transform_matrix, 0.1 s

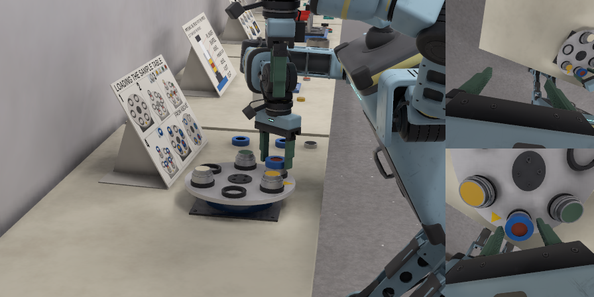R 357 21 99, 0 0 -100, 71 -71 0, 68. L 387 418 384, 0 0 -100, 0 -100 0, 110. Base. Camera 469 1754 688, 1 -95 -31, -100 -2 2
right matrix: 0.707 0.707 -0.002 0.357 0.707 -0.707 -0.001 0.021 -0.002 -0.001 -1.000 0.099; gripper: 0.068
left matrix: 1.000 0.000 0.002 0.387 0.000 -1.000 0.000 0.418 0.002 0.000 -1.000 0.384; gripper: 0.110
base: 0.000 0.000 0.000

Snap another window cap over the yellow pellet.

right matrix: 0.707 0.707 -0.002 0.357 0.707 -0.707 -0.001 0.020 -0.002 -0.001 -1.000 0.126
left matrix: 1.000 0.000 0.001 0.387 0.000 -1.000 0.000 0.418 0.001 0.000 -1.000 0.384
